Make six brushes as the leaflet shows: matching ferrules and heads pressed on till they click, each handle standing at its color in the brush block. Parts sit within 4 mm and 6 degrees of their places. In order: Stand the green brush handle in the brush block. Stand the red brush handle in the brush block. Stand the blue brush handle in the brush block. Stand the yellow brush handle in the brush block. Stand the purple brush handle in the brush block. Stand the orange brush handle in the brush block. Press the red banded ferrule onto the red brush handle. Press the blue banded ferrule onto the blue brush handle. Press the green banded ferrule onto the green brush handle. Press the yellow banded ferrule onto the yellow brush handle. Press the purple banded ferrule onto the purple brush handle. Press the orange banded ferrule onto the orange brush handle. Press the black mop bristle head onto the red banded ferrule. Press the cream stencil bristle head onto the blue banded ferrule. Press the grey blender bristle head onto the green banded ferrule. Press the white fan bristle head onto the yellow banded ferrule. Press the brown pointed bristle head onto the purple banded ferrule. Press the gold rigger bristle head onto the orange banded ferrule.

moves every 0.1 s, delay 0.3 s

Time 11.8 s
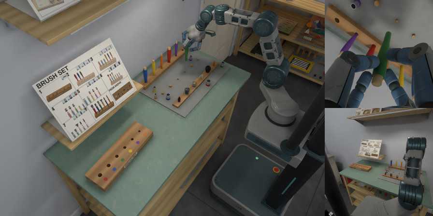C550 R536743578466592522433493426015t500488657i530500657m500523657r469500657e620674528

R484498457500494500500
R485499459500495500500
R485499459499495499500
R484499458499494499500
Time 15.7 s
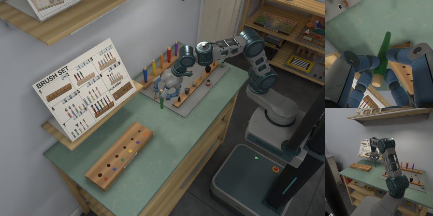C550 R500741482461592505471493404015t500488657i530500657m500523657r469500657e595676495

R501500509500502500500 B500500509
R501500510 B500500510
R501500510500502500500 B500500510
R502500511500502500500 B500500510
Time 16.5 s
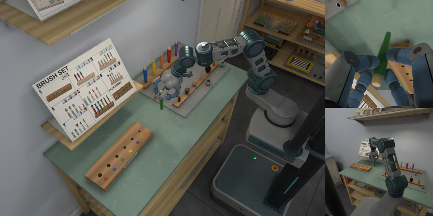C550 R500741481461592505472493404015t500488657i530500657m500523657r469500657e595675494

R502500515500503500500 B500500514
R502499515500503500500 B500500514
R502500515500503500500 B500500514
R502500517500503500500 B500500515
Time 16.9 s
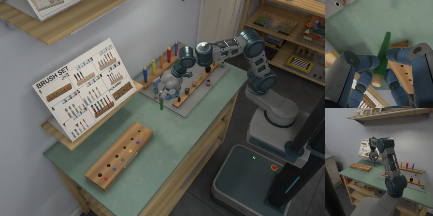C550 R500741480461592505472493404015t500488657i530500657m500523657r469500657e595675493

R502500518500503500500 B500500515
R502500517500503500500 B500500515
R502500517500503500500 B500500516
R502500518500503500500 B500500517
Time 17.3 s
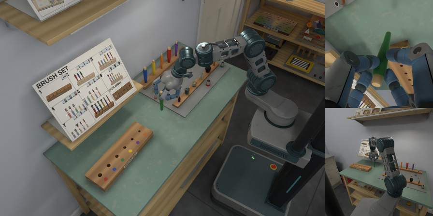C550 R500741479460592505472493404015t500488657i530500657m500523657r469500657e595674493

R502500519500503500500 B500500518
R502499519500503500500 B500500518
R502499520500504500500 B500500518
R502500521500504500500 B500500518
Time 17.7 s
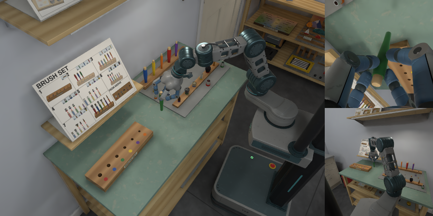C550 R500741479460592504473493404015t500488657i530500657m500523657r469500657e595674492

R502500522500504500500 B500500519
R503500522500504500500 B500500519
R503500522500504500500 B500500520
R503500522500504500500 B500500520
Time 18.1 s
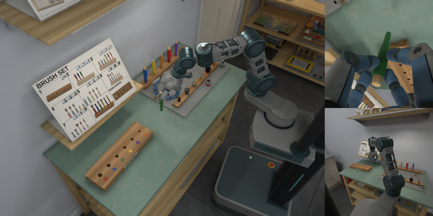C550 R500741478460592504473493404015t500488657i530500657m500523657r469500657e595673491

R502500522500504500500 B500500520
R502499524500504500500 B500500520
R503499524500504500500 B500500521
R503500524501504500500 B500500522
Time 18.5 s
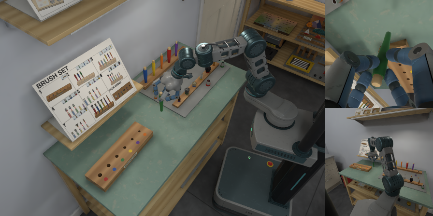C550 R500741477460592504473493404015t500488657i530500657m500523657r469500657e595673491

R503500524501504500500e503502511 B500500522
R503500525500504500500 B500500522
R503500527500505500500 B500500522
R503500525500505500500 B500500523
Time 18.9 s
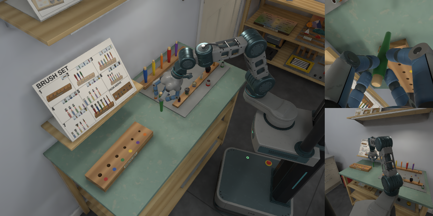C550 R500741477460592504474493404015t500488657i530500657m500523657r469500657e595673490

R502500525500504500500 B500500523
R503500527500504500500 B500500523
R503500528500505500500 B500500523
R503500527500505500500 B500500524
